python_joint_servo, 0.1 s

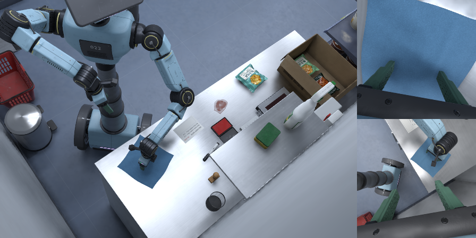R joints 137 4 -118 102 -36 48 -48, 343 94 1339, -2 32 -95, 88 45 14, 73. L joints 30 37 -45 84 -133 85 -82, 440 292 935, 0 0 -100, -93 37 0, 86. Torso joints 516. Camera 1000 320 2644, -44 6 -90, -11 99 12
right.servo_j([2.386, 0.075, -2.062, 1.773, -0.624, 0.833, -0.840])
right.gripper.move(0.073)
left.servo_j([0.523, 0.653, -0.783, 1.459, -2.326, 1.476, -1.436])
left.gripper.move(0.086)
torso.move(0.516)

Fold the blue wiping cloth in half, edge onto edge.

right.servo_j([2.350, -0.007, -2.172, 1.798, -0.634, 0.613, -0.656])
right.gripper.move(0.068)
left.servo_j([0.553, 0.691, -0.758, 1.492, -2.286, 1.528, -1.450])
left.gripper.move(0.072)
